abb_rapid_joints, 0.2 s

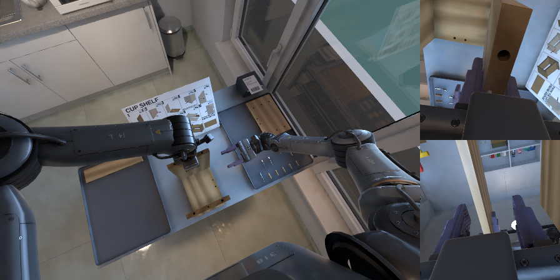R joints 31 43 -93 61 6 72 -145, 349 -167 160, 0 100 0, -100 0 1, 57. L joints 98 0 -125 102 -55 2 -81, 375 -12 282, 0 0 -100, 100 0 0, 20. Torso joints 659. Base. Camera 209 -21 964, 30 -13 -94, -40 -92 0
T_ROB_R: MoveAbsJ [30.5,43.1,-92.8,60.6,6.1,72.2,-145.3], vmax, fine, tool0;
T_ROB_R: g_MoveTo 56.9;
T_ROB_L: MoveAbsJ [98.2,0.2,-124.6,101.8,-54.6,1.5,-80.7], vmax, fine, tool0;
T_ROB_L: g_MoveTo 20.2;
Set_torso [659.2];
Set_base [0.0,0.0,0.0];

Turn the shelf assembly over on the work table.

T_ROB_R: MoveAbsJ [30.5,43.0,-92.8,60.6,6.1,72.2,-145.3], vmax, fine, tool0;
T_ROB_L: MoveAbsJ [98.2,0.2,-124.6,102.0,-54.6,1.5,-81.0], vmax, fine, tool0;
T_ROB_L: g_MoveTo 0.3;
Set_base [0.1,0.1,0.0];
